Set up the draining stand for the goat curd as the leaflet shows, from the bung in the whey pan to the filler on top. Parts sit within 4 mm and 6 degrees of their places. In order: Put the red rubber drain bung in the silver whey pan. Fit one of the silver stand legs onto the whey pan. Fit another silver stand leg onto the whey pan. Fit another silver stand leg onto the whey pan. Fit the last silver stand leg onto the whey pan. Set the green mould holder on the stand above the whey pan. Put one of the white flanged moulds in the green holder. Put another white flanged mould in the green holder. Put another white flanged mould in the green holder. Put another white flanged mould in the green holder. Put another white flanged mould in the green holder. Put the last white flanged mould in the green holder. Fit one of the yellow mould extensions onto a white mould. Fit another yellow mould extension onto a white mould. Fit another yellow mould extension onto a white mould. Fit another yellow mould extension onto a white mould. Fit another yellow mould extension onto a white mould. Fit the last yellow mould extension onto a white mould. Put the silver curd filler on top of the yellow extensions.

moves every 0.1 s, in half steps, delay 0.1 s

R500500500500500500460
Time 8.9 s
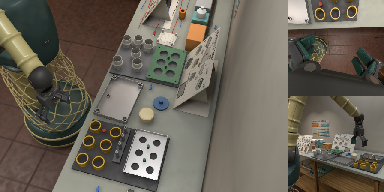C554 R400767426500600500443500418112e330641495

R514510502500498500460
R536528505500494500460
R560548509500490500460
R576564513500486500462
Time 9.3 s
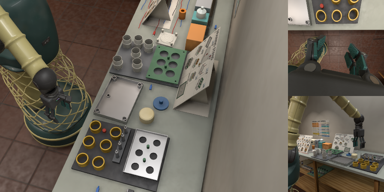C554 R407773427500600500447500415056e336643492

R584570515500484500500
R584570515500484500500
R582570515500486498500
R582574517500486498500
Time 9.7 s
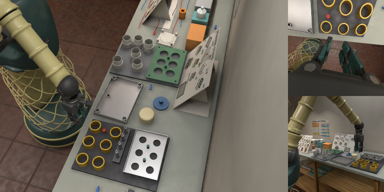C554 R422786430499600500456500410032e348650487

R580576515498486498500
R578578515498486498500
R570576515500486498500
R560574511500488498500
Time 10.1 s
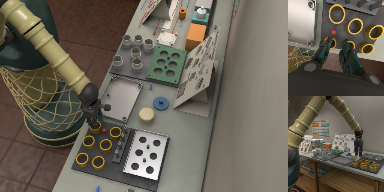C554 R439803433499600500465500406032e365661482

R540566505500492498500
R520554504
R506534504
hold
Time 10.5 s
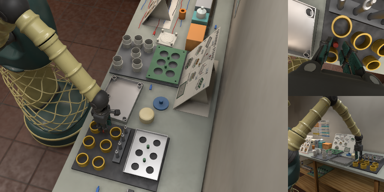C554 R447816434499600500470500405032e375671478

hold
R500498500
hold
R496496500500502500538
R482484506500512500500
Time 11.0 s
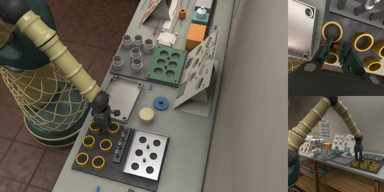C554 R447817434500600500470500405032e376672477

R466474513500524500500
R452480517498530500500
R450496517498532500500
R468518513500522500500
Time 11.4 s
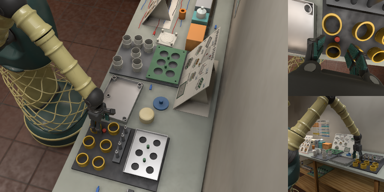C554 R439813437500600499453500412070e373665484

R488528504500510500500
R498522500
hold
hold
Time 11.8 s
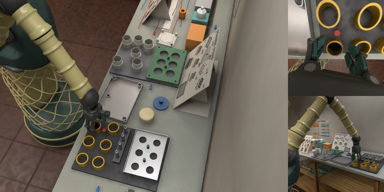C554 R436818438500600499447500415070e374667483

hold
R498512502
R496524502
R498526500
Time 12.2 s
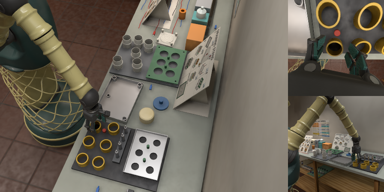C554 R436819438500600499447500415070e375668483

R500524500
R500518500
R500510500
hold
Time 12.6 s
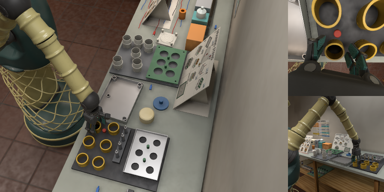C554 R436824438500600499447500415070e377670481

hold
R500500502500500500460
R500500502500500500460
R500500502500500500460
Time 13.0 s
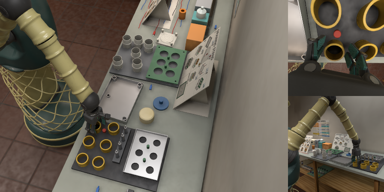C554 R435824438500600499447500415069e377670481

R500500500500500500460
R500500500500500500490
R500500500500500500490
R500500500500500500490
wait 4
R500496504
R498490508
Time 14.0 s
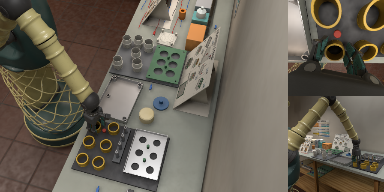C554 R436824438500600499447500415056e377670481

R496490520
R494492530
R492500530
R492506526
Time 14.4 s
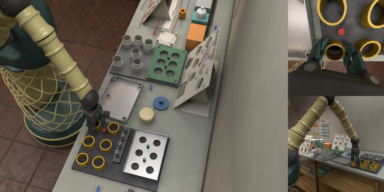C554 R435822442501600499447500415056e376668484

R496508516
R500508508
hold
hold
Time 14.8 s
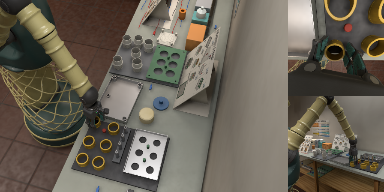C554 R434824445500600499447500415056e377668486

hold
R500502500500500500515
R500502500500500500509
hold
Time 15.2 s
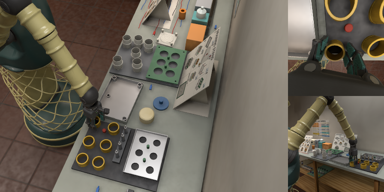C554 R434824446500600499447500415062e377668485

hold
hold
hold
R500470500500502500500
R500444498500506500500
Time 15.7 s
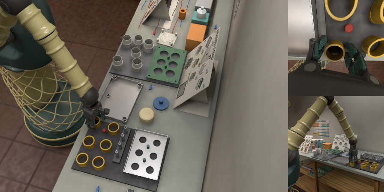C554 R434824446500600499447500415065e377668485

R504438494500528500500
R506452490502550500467
R510470486502562500500
R510482486500568500500
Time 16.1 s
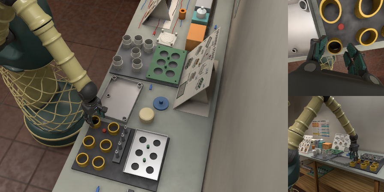C554 R435812444501600500427500432053e374663492

R508486486500570502500
R510490488500568502500
R510494486500568500500
R510498486500568500500e528514530
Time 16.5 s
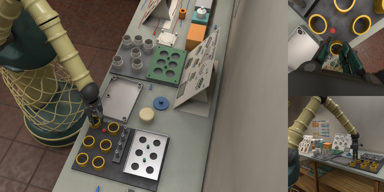C554 R437810441500600500403500477032e380664501

R508498486500568500500e518512514
R508500488500568500500e508508500
R508504486498570500500e506508492
R506506486498570500500e512510496
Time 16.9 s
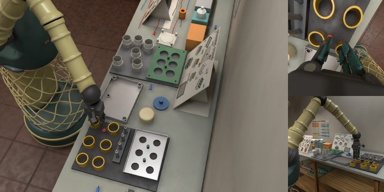C554 R439809438500600500404500529032e384667505

R506510486500568500500e514514496
R508512486500568500500e514516494
R508520484500570498500e512516486
R506528486500566498500e520522490
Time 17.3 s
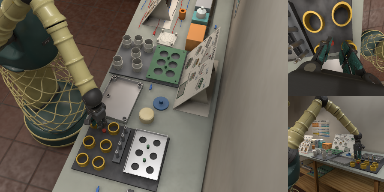C554 R440813434500600500436500577032e388671502

R504536490500548500500e518524484
R506540496500528500500e510518476
R502526500500512500500e504510480
R500508500e500502492
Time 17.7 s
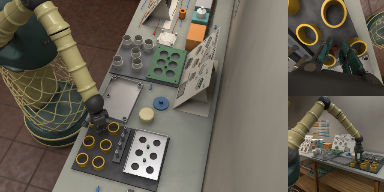C554 R441820433500600500457500590032e391675499

Re498498498
hold
R500502500
R500510500
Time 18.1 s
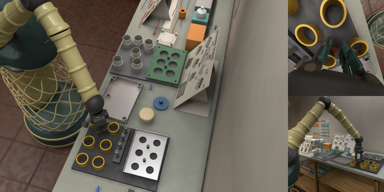C554 R441820433500600500458500591032e391675498

R500516502
R500522502
R500522502
R500514502
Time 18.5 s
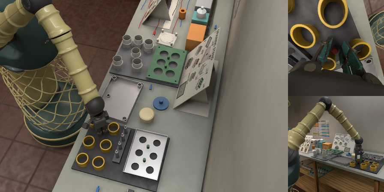C554 R441824433500600500458500591032e392677497

R500508502
hold
hold
R500500500500500500468
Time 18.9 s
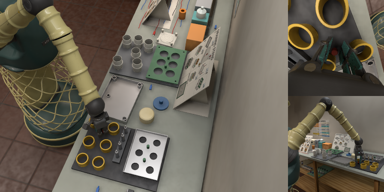C554 R441826433500600500457500591032e393678496

hold
hold
hold
hold
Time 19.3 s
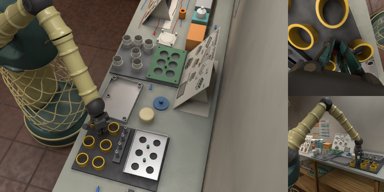C554 R441826433500600500457500591019e393678496

hold
R500470500
R500440504500498500500
R502428520498482500500
R505436538500464500500
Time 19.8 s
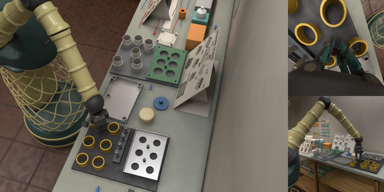C554 R441816435500600500452500588019e389672501

R507454554500448500500
R505474564500436502500
R507488568500432502500
R509494570502432500500
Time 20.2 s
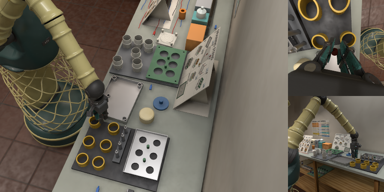C554 R442809446500600499423500564019e383666504

R511498570502432500500
R511500572502432500500e476484490
R511504572502432500500e478488486
R509508570500432500500e484492486
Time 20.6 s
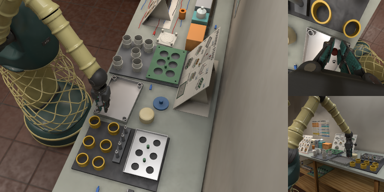C554 R445809461500600500402500518019e378661504

R509514568500434500500
R509516566502434500500
R507520566502432500500
R507522566500432500500
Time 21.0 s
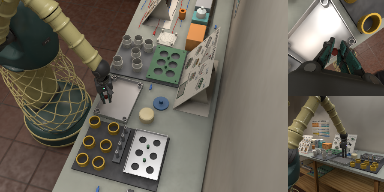C554 R447813478500600500408500461019e375661501

R507530566500434500500
R507538562500442500500
R507542540502464500500
R502540516502484500500
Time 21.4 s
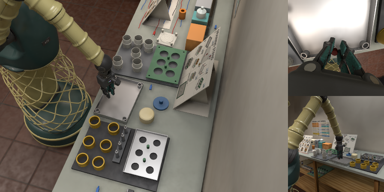C554 R448819489500600499430500429019e378663500

R500526502
hold
hold
hold
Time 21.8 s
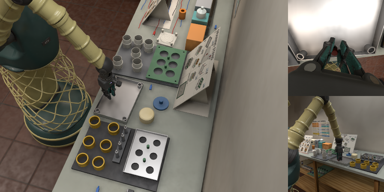C554 R448824490500600500432500426019e381666498

R500502502
R502506504
R502510504
R502512502
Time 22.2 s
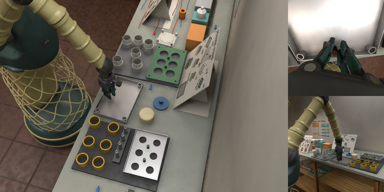C554 R448825490500600500432500426019e382666499

R500514500
R500516500
R500518500
R500518500
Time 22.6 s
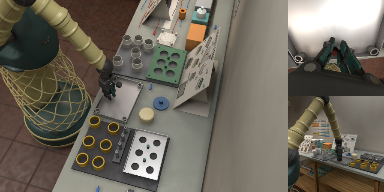C554 R448827490500600500432500426019e384668498

R500514500
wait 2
R500506502
R500502502498500500515
R500502502500500500511
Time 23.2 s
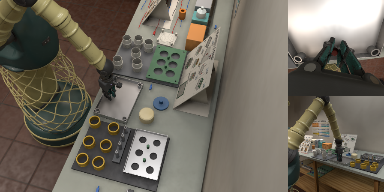C554 R448827490500600500432500426019e384668498

hold
hold
hold
hold
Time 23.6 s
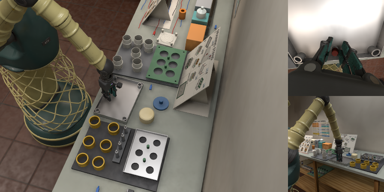C554 R448828490500600500432500426030e384669499

R502474498
R504450490500496500500
R512442470500484498500
R519448450500472500503e463490449
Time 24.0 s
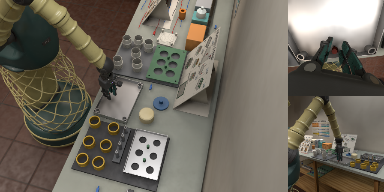C554 R449822490500600500433500426030e381666498

R529456436500466500503e469502434
R533462431500464500497e475510432
R531466433498464500500e479516434
R529470434498464500500e481518438
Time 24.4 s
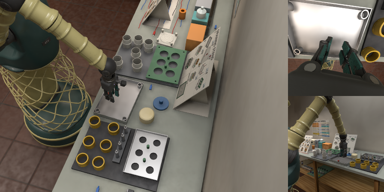C554 R454812477500600500452501412032e374665486

R531470433500464500500
R531470433500464500500
R531472431500464500500
R531474431500464500500
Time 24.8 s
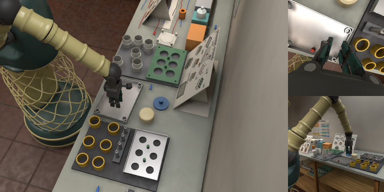C554 R461806463500600500478500402028e370670472

R531478431498464500500
R533480433498464500500
R533482435500464500500
R533486435500464498500
